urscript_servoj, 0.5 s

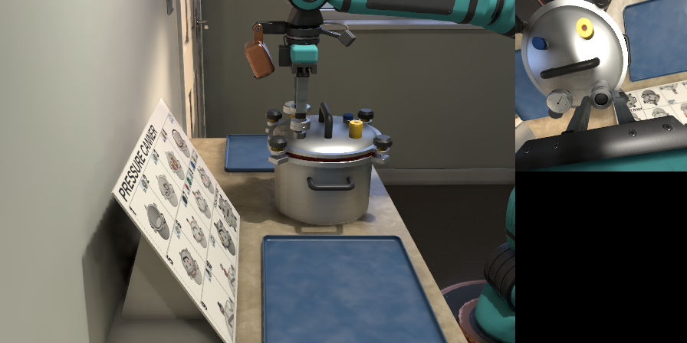R joints -4 -2 86 0 95 8, 633 35 1107, 0 0 -100, 8 100 0, 38. Camera 820 1115 1439, -9 -91 -40, -100 9 0
servoj([-0.0622, -0.0282, 1.5026, -0.0007, 1.6611, 0.1378])
rq_move(167)

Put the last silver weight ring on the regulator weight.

servoj([-0.0628, -0.0338, 1.5446, -0.0014, 1.6237, 0.1381])
rq_move(189)
